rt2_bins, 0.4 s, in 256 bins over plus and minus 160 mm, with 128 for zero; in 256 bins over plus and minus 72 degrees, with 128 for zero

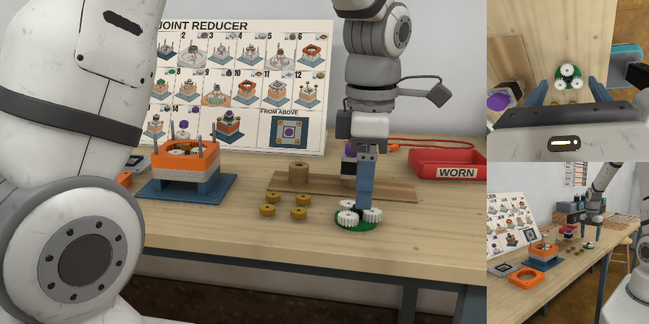R 425 -250 56, 0 0 -100, -100 1 0, 78. Base. Camera -222 -220 334, 91 21 -35, 22 -97 -1

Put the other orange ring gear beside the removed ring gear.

0 130 136 145 128 128 121 0 128 128 128
